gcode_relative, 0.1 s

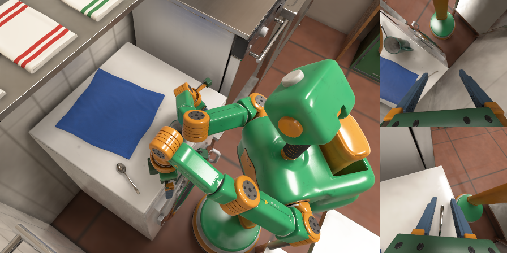R 158 -350 887, -49 -19 -85, -36 93 0, 35. L 381 -17 1107, 0 0 -100, 0 100 0, 80. Camera 424 212 1837, -17 -45 -88, -97 21 8

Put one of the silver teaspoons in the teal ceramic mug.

T1 G91 G1 X12.3 Y4.4 Z4.0 A1.1 B-2.9 C0.0 S39.1
T2 G91 G1 X-0.1 Y0.3 Z-0.1
